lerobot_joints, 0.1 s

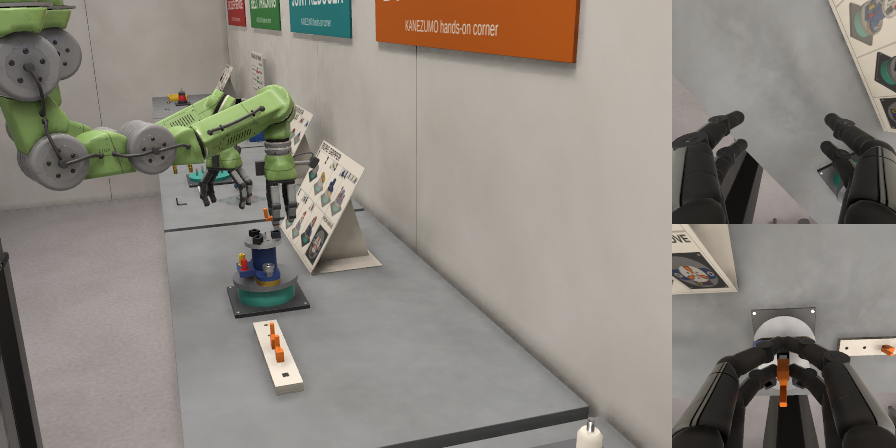R joints -24 11 66 28 132 132 -114, 550 9 196, 1 1 -100, -1 -100 -1, 0, tips 19 -5 145, 18 5 145, -18 11 146, -18 -14 146. L joints 21 -20 75 55 126 140 -110, 456 339 159, 0 0 -100, 81 -58 0, 90, tips 18 53 147, 18 -53 147, -18 -52 147, -18 53 147. Torso joints 847. Base. Camera 304 -1471 645, 23 93 -30, 97 -25 -3
{"right_j1.pos": -23.7, "right_j2.pos": 10.9, "right_j3.pos": 65.9, "right_j4.pos": 28.2, "right_j5.pos": 132.1, "right_j6.pos": 131.8, "right_j7.pos": -113.9, "right_grip.pos": 0, "right_thumb_x.pos": 18.5, "right_thumb_y.pos": -5.4, "right_thumb_z.pos": 145.3, "right_index_x.pos": 18.4, "right_index_y.pos": 5.2, "right_index_z.pos": 145.2, "right_middle_x.pos": -18.4, "right_middle_y.pos": 10.8, "right_middle_z.pos": 146.2, "right_ring_x.pos": -18.4, "right_ring_y.pos": -13.7, "right_ring_z.pos": 146.0, "left_j1.pos": 20.8, "left_j2.pos": -20.5, "left_j3.pos": 74.6, "left_j4.pos": 55.0, "left_j5.pos": 126.2, "left_j6.pos": 140.2, "left_j7.pos": -110.3, "left_grip.pos": 71, "left_thumb_x.pos": 18.4, "left_thumb_y.pos": 53.1, "left_thumb_z.pos": 147.1, "left_index_x.pos": 18.4, "left_index_y.pos": -52.7, "left_index_z.pos": 146.8, "left_middle_x.pos": -18.4, "left_middle_y.pos": -52.3, "left_middle_z.pos": 146.9, "left_ring_x.pos": -18.4, "left_ring_y.pos": 53.4, "left_ring_z.pos": 146.8, "t1.pos": 847.1, "forward.pos": 0.0, "left.pos": 0.0, "turn_left.pos": 0.0}

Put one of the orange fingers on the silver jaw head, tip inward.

{"right_j1.pos": -23.7, "right_j2.pos": 10.8, "right_j3.pos": 66.2, "right_j4.pos": 28.2, "right_j5.pos": 131.9, "right_j6.pos": 132.0, "right_j7.pos": -114.0, "right_grip.pos": 0, "right_thumb_x.pos": 18.5, "right_thumb_y.pos": 5.8, "right_thumb_z.pos": 139.2, "right_index_x.pos": 18.4, "right_index_y.pos": -10.9, "right_index_z.pos": 136.2, "right_middle_x.pos": -18.4, "right_middle_y.pos": -8.3, "right_middle_z.pos": 136.4, "right_ring_x.pos": -18.4, "right_ring_y.pos": 5.7, "right_ring_z.pos": 137.3, "left_j1.pos": 20.9, "left_j2.pos": -20.6, "left_j3.pos": 74.7, "left_j4.pos": 55.1, "left_j5.pos": 126.2, "left_j6.pos": 140.2, "left_j7.pos": -110.3, "left_grip.pos": 71, "left_thumb_x.pos": 18.4, "left_thumb_y.pos": 53.1, "left_thumb_z.pos": 147.1, "left_index_x.pos": 18.4, "left_index_y.pos": -52.6, "left_index_z.pos": 146.7, "left_middle_x.pos": -18.4, "left_middle_y.pos": -52.6, "left_middle_z.pos": 146.9, "left_ring_x.pos": -18.4, "left_ring_y.pos": 53.9, "left_ring_z.pos": 146.9, "t1.pos": 847.3, "forward.pos": 0.0, "left.pos": 0.0, "turn_left.pos": 0.0}
